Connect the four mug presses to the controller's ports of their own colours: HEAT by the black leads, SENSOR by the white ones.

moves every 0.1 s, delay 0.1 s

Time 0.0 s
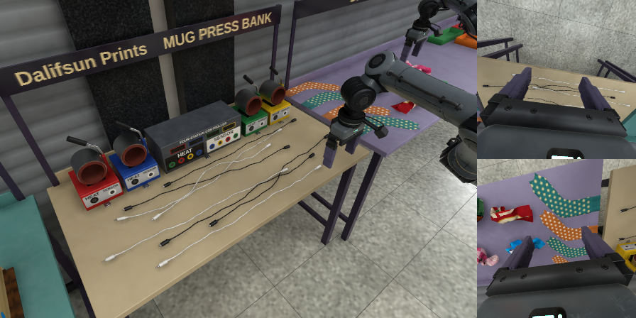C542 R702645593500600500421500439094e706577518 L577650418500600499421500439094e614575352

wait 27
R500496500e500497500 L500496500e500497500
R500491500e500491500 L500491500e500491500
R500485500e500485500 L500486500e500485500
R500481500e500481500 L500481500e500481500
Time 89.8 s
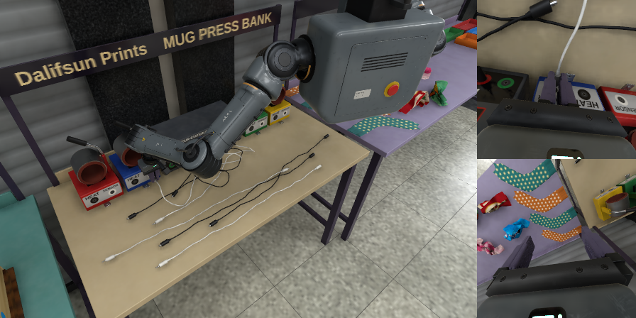C542 R638600614500600500405500470094e617532543 L414723467487598515421499438011e475640406

L500500500
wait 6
L500499501
L499499501
L498500502
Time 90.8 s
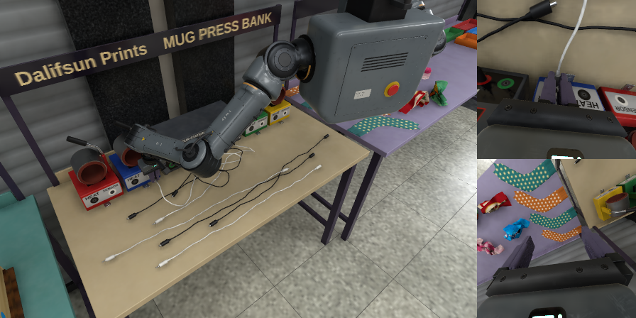C542 R638600614500600500405500470094e617532543 L414723467488598515421499438011e475640406

L498500502
L498500503
L498500502
L498500503
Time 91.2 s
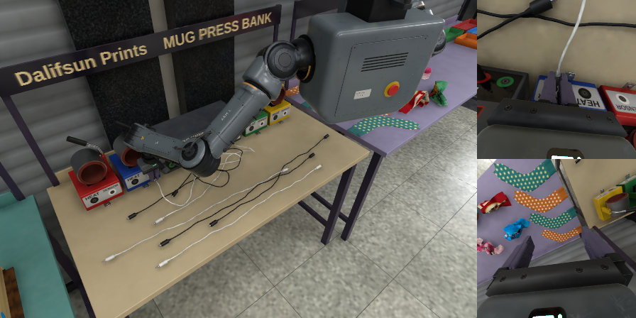C542 R638600614500600500405500470094e617532543 L413723468488598515421499438011e474640407

L498500503501500500500
hold
hold
hold
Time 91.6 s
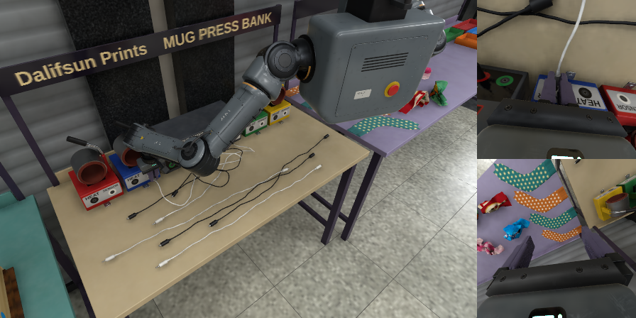C542 R638600614500600500405500470094e617532543 L412723469488598515421500438011e474640408

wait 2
L498499503
L496499505
L495498506
L495498506
L495497507
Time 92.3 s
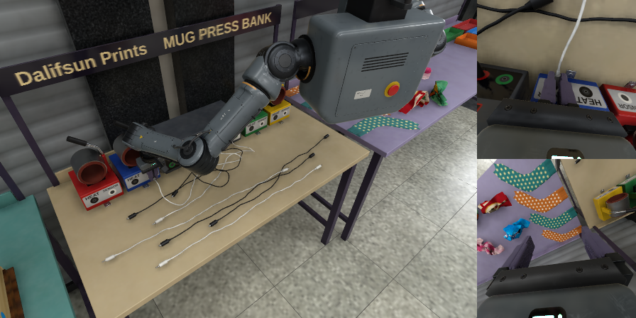C542 R638600614500600500405500470094e617532543 L412723469489598515421500438011e473640409

L494497508
L493497509
L493497510
L493496509
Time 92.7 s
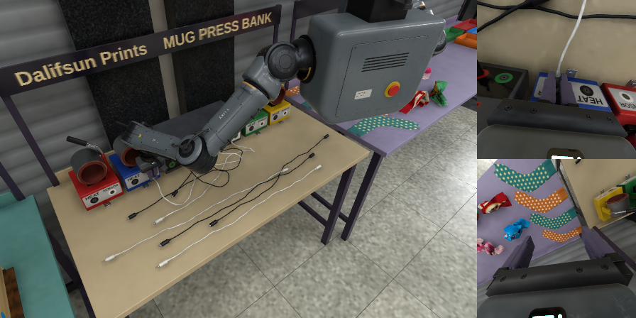C542 R639601614500600500405500470094e617532543 L411723470489598514421500438011e471640410

L494496509
L493496509
L493496510
hold
hold
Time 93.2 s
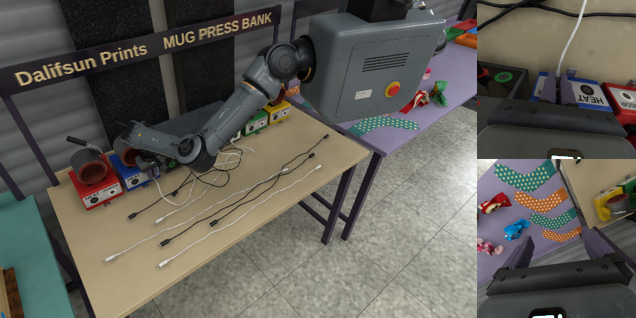C542 R639601614500600500405500470094e617532543 L411723471489599514421500438011e471639411

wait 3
L495497507
L497498505
L499499503
L500499501
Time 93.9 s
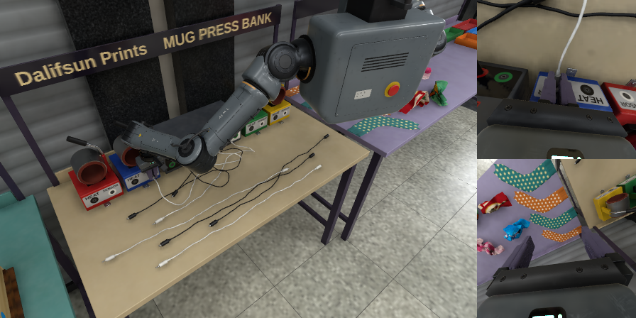C542 R639601614500600500405500470094e617532543 L411723471489598514421500438011e471640411

L501500499
L502500498
hold
L502500498
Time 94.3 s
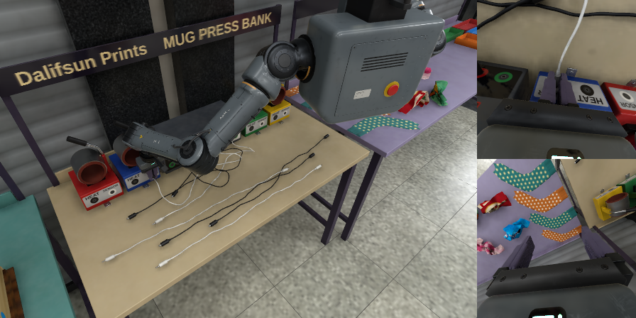C542 R638600615500600500405500470094e617532543 L411723471488598516421500438011e473640409

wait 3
L502500499499501499514
L501499500499501499512
L501499500500500500500
hold
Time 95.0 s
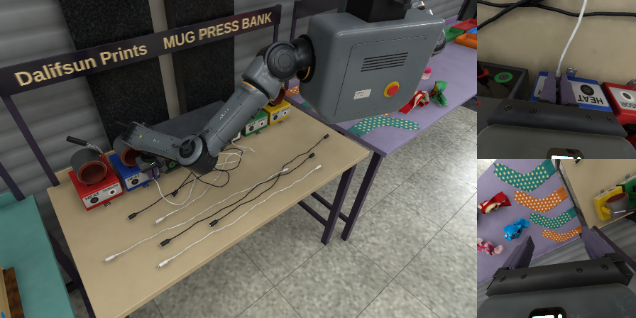C542 R638600614500600500405500470094e617532543 L411723471488598515421500439011e472640410

hold
hold
hold
hold
L501495498
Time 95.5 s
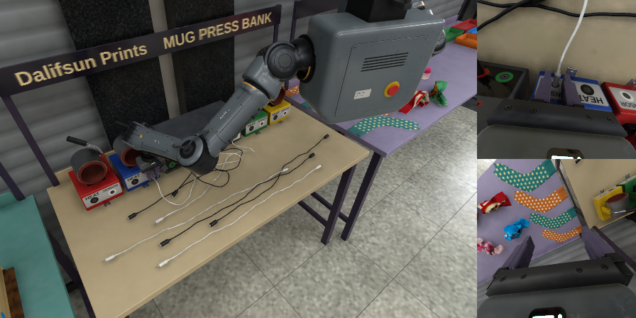C542 R638600614500600500405500470094e617532543 L411723471488598516421500439023e473640409

L502489496500499500500
L502481491500496500500
L503475485500493500500e502488484
L502476481500489500500e502483480
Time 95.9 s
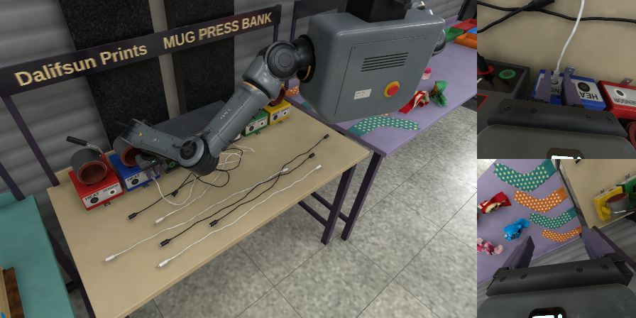C542 R638600614500600500405500470094e617532543 L412718469487598515423500436023e473639407

L499480480501485501500e502483481
L498487481501483501500e503486483
L498493482501483500500
L497496483501483500500
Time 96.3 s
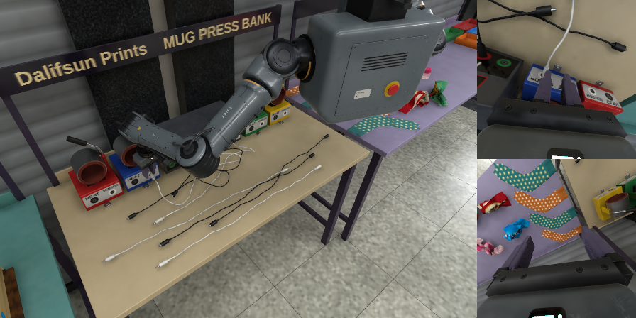C542 R638600614500600500405500470094e617532543 L412709460483598513438500421023e475632398

L497498483500483501500
L496499484500484501500
L496501485500484501500
L495501485500483501500
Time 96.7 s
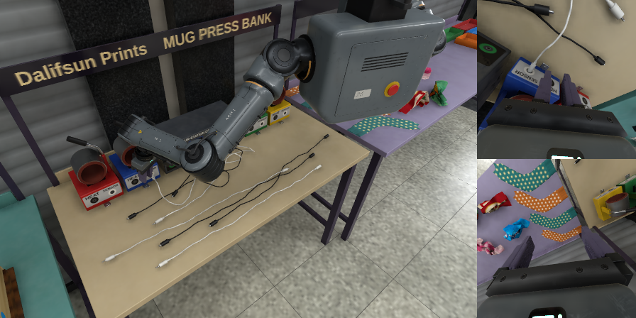C542 R638600614500600500405500470094e617532543 L411708452479597509460500408023e478633395

L495501485500483501505
L495501485500483501500
L495501485500483501500
L495503486500484500500
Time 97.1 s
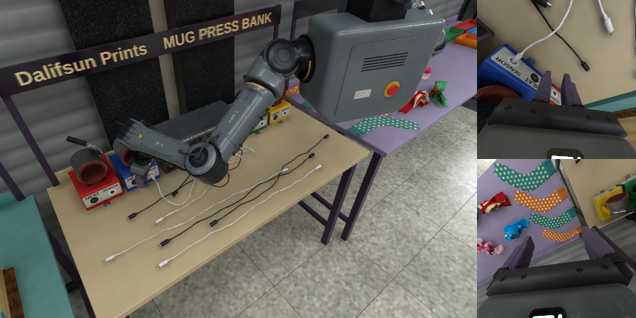C542 R638600614500600500405500470094e617532543 L408708445476597503486500401023e481635395

L496504486500483500497
L495503486499483501500
L495503486499483500500e496495499
L494503487500484500507e492489498
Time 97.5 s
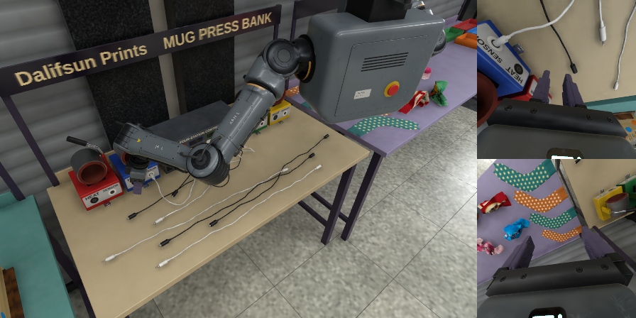C542 R638600614500600500405500470094e617532543 L406710439476597497512500401028e482636395

L494504487500484500500
L496505487500483501500
L496505487500483501500
L495505487500483500500
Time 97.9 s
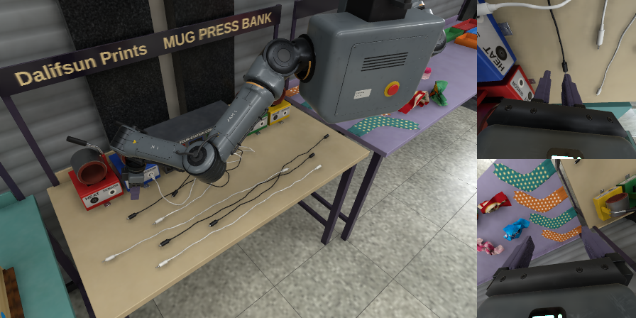C542 R638600614500600500405500470094e616532543 L404712433477597491537500407025e480634396

L494504489500484500500
L495504491499486500500
L496504492499488500500
L497503494500491500500
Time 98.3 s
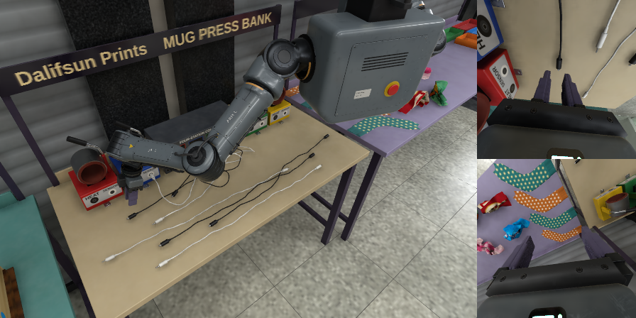C542 R638600614500600500405500470094e616532543 L402714428480597485559500419025e478636399

L498502496500494500500
L499501498500497500500
hold
hold
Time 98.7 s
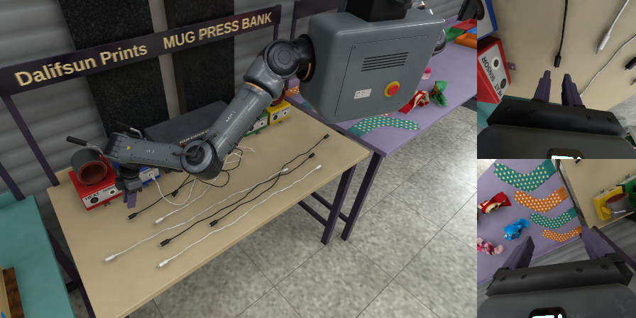C542 R638600614500600500405500470094e616532543 L401715426482597483566500425025e477637400

R500501500
R500505500e500506500 L500505500e499503498
R500513500e500514500 L500513500e499511498
R500520500e500519500 L501519499e500519499
R500520500e500520500 L500520500e500521500
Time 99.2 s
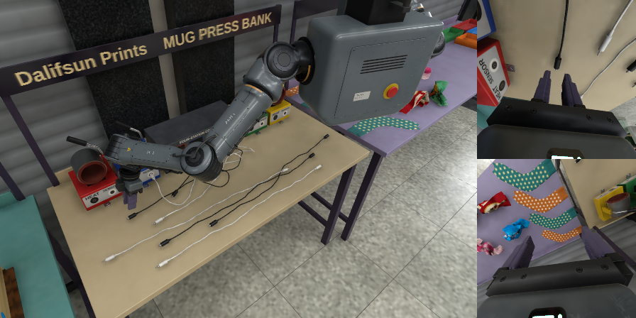C542 R638603614500600500405500470094e616535543 L401718426482597483566500425025e477639400

R500516500e501517500 L500517500e500518500
R500509500 L500509500
hold
hold
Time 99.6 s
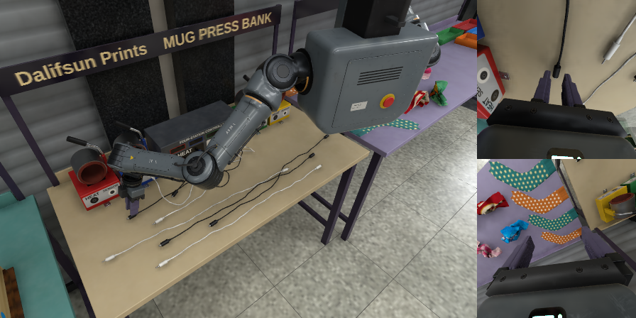C542 R638610614500600500405500470094e616542543 L401725426482597483566500425025e477646400

hold
hold
hold
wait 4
L499507500
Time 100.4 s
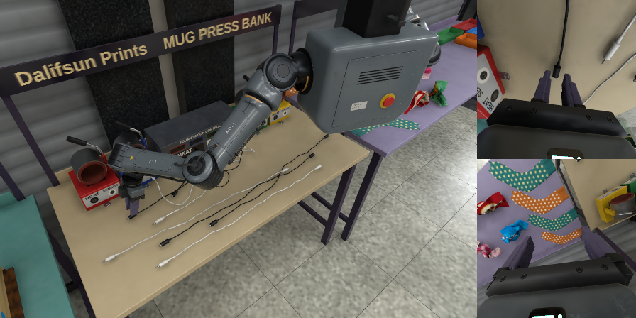C542 R638610614500600500405500470094e616542543 L401725426482597483566500425025e477646400

L499513500
L501516500
L501515500
L500509500
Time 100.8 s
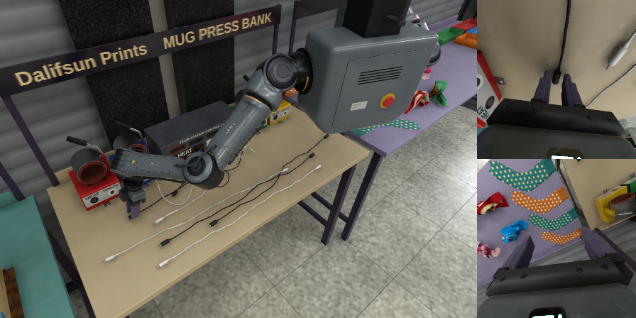C542 R638610614500600500405500470094e616542543 L401730425482597483567499425025e477647401

hold
L500500500
L500500500500500501475
hold
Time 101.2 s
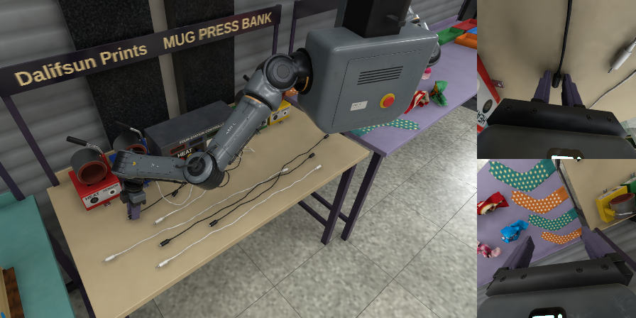C542 R638610614500600500405500470094e616542543 L401732426481597483566500425025e477647401

L500500500500500500500
hold
hold
hold
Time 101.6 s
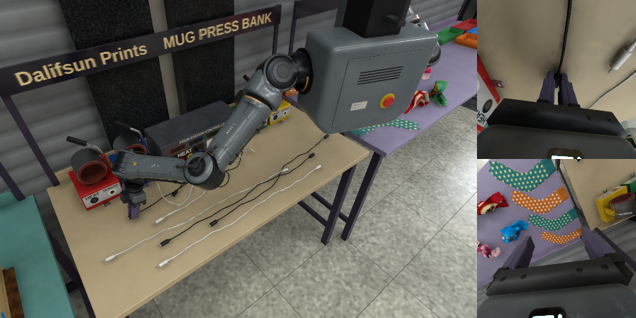C542 R638610614500600500405500470094e616542543 L401732426481597483567500425013e478647401

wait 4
L499496500500502500500
L498492499500504500500
L495486498500507500500
L493483497500511500500
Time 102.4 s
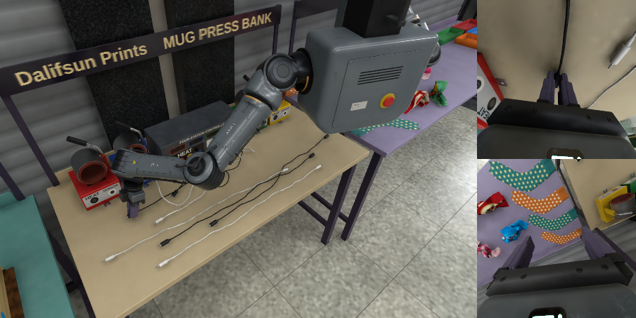C542 R638610614500600500405500470094e616542543 L400729425480597484563500422013e478647400

L491484496500514500500
L490486495500515500500
L489489495500516500500
L490492495500516500500
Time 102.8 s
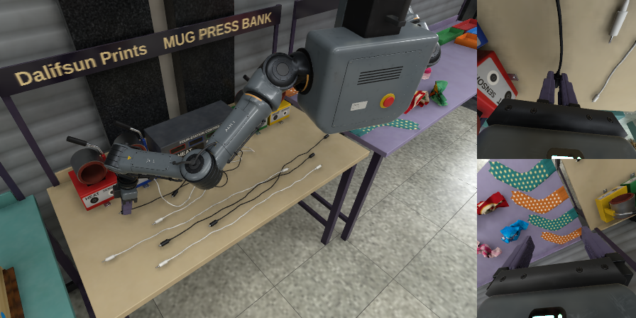C542 R638610614500600500405500470094e616542543 L396722424477597489545500411013e477642397

L491495496500516500500
L490496497500516500500
L490497497500516500500
L491499497500516500500
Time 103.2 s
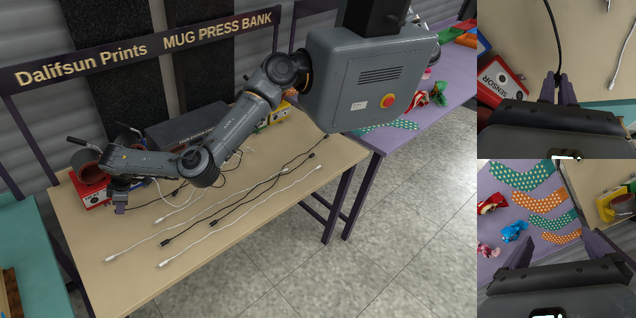C542 R638610614500600500405500470094e616542543 L392720422475597495521500402013e475637395

L492500496500517500500
L491500496500517500500
L490500496500516500500
L490500497500516501500
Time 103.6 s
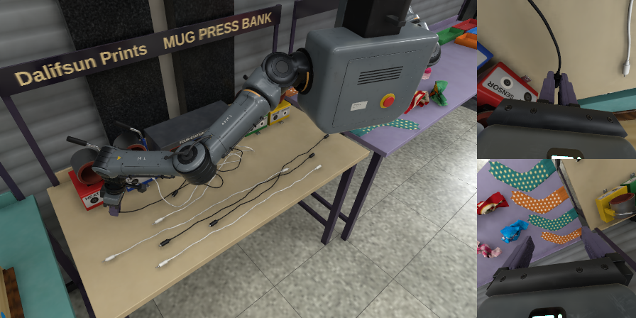C542 R638610614500600500405500470094e616542543 L388720420475597501495500400013e473634394

L491500497500516501500
L493501497500516500500
L492501498500516500500
L491501498500516500500
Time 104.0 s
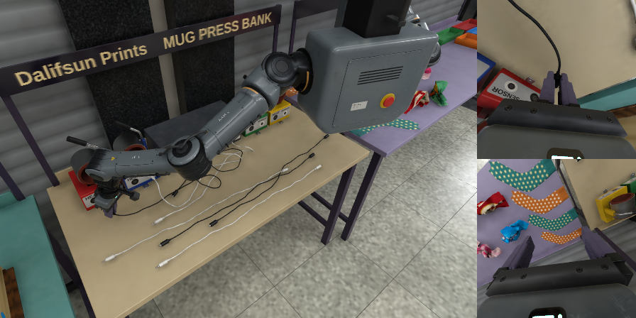C542 R638610614500600500405500470094e616542543 L384720419475597507471500404013e470631395

L490501499500516500500e489498511
L490501500500516500500
L492502500500516500500
L492502501499516500500
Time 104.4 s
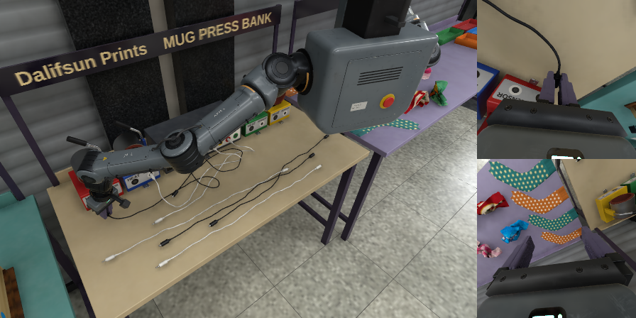C542 R638610614500600500405500470094e616542543 L379721419478597514448500415013e465629400

L491504504499516500500
L490504507500516500500
L491503508500512500500
L492502509500507500500
